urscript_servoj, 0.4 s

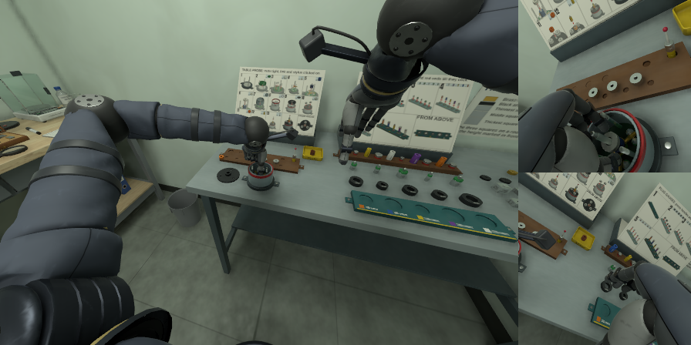R joints 119 18 -80 97 -97 96 -104, 495 7 270, 0 0 -100, 100 5 0, 96, tips 15 -12 123, 21 106 124, 4 106 125, -13 107 122, -28 104 102. L joints 114 46 -116 106 66 -76 96, 589 243 67, 3 -5 -100, -86 -51 0, 18, tips 15 -23 124, 15 -69 126, 7 -44 65, -10 -42 57, -22 -41 53. Torso joints 606. Camera 128 36 449, 71 33 -62, 42 -91 0
servoj([2.0732, 0.3179, -1.4038, 1.7007, -1.6869, 1.6827, -1.8163]) # right
rq_move(0) # right
set_thumb([0.015, -0.012, 0.123]) # right
set_index([0.021, 0.106, 0.124]) # right
set_middle([0.004, 0.106, 0.125]) # right
set_ring([-0.013, 0.107, 0.122]) # right
set_little([-0.028, 0.104, 0.102]) # right
servoj([1.9955, 0.8003, -2.0177, 1.8475, 1.1570, -1.3203, 1.6682]) # left
rq_move(207) # left
set_thumb([0.015, -0.023, 0.124]) # left
set_index([0.015, -0.069, 0.126]) # left
set_middle([0.007, -0.044, 0.065]) # left
set_ring([-0.010, -0.042, 0.057]) # left
set_little([-0.022, -0.041, 0.053]) # left
set_torso([0.606])

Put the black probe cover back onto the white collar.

servoj([2.0682, 0.7969, -2.0080, 1.8301, 1.2310, -1.3507, 1.6161]) # left
rq_move(208) # left
set_middle([0.007, -0.044, 0.071]) # left
set_ring([-0.010, -0.041, 0.062]) # left
set_little([-0.021, -0.039, 0.058]) # left
